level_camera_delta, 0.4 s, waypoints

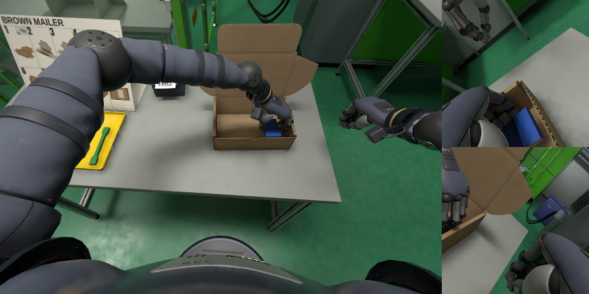R 359 449 355, -4 97 24, -17 -25 95, 0, tips 14 45 123, 20 52 125, 4 50 125, -13 51 121, -28 53 109. L 167 518 389, -2 100 -1, -100 -2 0, 45, tips 15 -20 124, 21 -79 125, 4 -79 125, -12 -77 122, -27 -75 109. Camera 1385, 0 85 53, 100 0 0

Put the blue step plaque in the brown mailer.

R499500500t503514494i499491496m500497499r500500500l500500500 L498542500501500499485t501482496i500513498m500505499r500501500l500500500
